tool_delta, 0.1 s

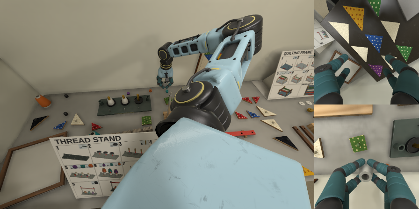R 47 523 561, 0 100 4, -100 0 -7, 3, tips 20 -10 130, 19 9 130, -19 12 130, -19 -11 130. L -482 322 -189, 0 100 0, -55 0 -83, 80, tips 18 48 131, 19 -48 131, -19 -49 131, -19 48 131. Base. Head -64 52. Camera 635, 0 79 61, 100 0 0

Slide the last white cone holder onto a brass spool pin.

R512555496500501500497t499508497i500487494m500486494r500513494 L500500500500500500501t500500500i500500500m500500500r500500500 B500500500
